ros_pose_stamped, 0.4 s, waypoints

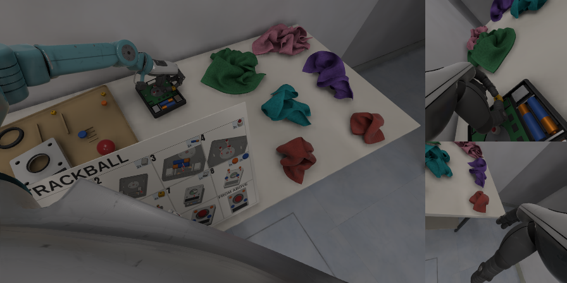R 392 -410 189, 0 0 -100, 100 0 0, 96, tips 15 -12 123, 21 106 124, 4 106 125. L 576 340 29, 6 -4 -100, -82 57 -8, 3, tips 18 -34 106, 19 -58 108, 7 -45 64. Base. Head 20 60. Camera 123 23 569, 47 17 -87, 34 -94 0
right_pose: {position: {x: 0.3916, y: -0.4101, z: 0.1888}, orientation: {x: 0.707, y: 0.707, z: 0.000, w: 0.000}}
right_gripper: {position: 0.0960}
right_thumb: {thumb_x: 0.0150, thumb_y: -0.0119, thumb_z: 0.1231}
right_index: {index_x: 0.0212, index_y: 0.1056, index_z: 0.1243}
right_middle: {middle_x: 0.0040, middle_y: 0.1062, middle_z: 0.1253}
left_pose: {position: {x: 0.5757, y: 0.3395, z: 0.0293}, orientation: {x: -0.463, y: 0.886, z: -0.034, w: 0.017}}
left_gripper: {position: 0.0025}
left_thumb: {thumb_x: 0.0177, thumb_y: -0.0338, thumb_z: 0.1061}
left_index: {index_x: 0.0188, index_y: -0.0579, index_z: 0.1078}
left_middle: {middle_x: 0.0068, middle_y: -0.0449, middle_z: 0.0639}
base: {forward: 0.0000, left: 0.0000, turn_left: 0.000}
head: {pan: 0.349, tilt: 1.049}

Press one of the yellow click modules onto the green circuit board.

right_pose: {position: {x: 0.3916, y: -0.4100, z: 0.1887}, orientation: {x: 0.707, y: 0.707, z: 0.000, w: 0.000}}
left_pose: {position: {x: 0.5747, y: 0.3409, z: 0.0220}, orientation: {x: -0.466, y: 0.883, z: -0.049, w: 0.029}}
left_gripper: {position: 0.0004}
left_thumb: {thumb_x: 0.0179, thumb_y: -0.0360, thumb_z: 0.1049}
left_index: {index_x: 0.0194, index_y: -0.0543, index_z: 0.1062}
left_middle: {middle_x: 0.0068, middle_y: -0.0450, middle_z: 0.0639}
base: {forward: -0.0002, left: 0.0001, turn_left: 0.000}
head: {pan: 0.348, tilt: 1.051}
